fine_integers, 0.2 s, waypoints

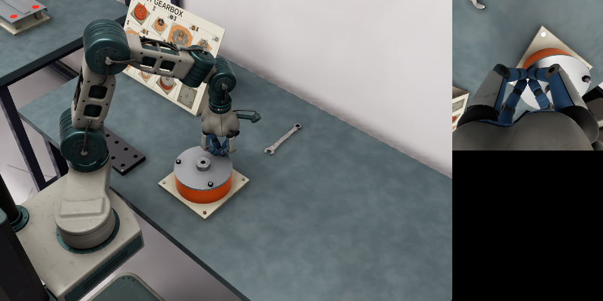R 476 -72 954, 0 0 -100, -98 21 0, 9, tips 0 -14 157, 14 0 157, 0 14 157, -14 0 157. Base. Camera -242 -740 1966, 52 46 -72, 67 -74 0
47607,-7159,95408,-19715,24391,-3,908,0,-1360,15694,1408,0,15672,0,1447,15667,-1429,0,15690,0,0,0

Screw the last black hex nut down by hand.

47553,-7199,95297,-19073,24903,-10,1080,0,-1561,15697,1612,0,15675,0,1650,15670,-1631,0,15692,5,0,-1
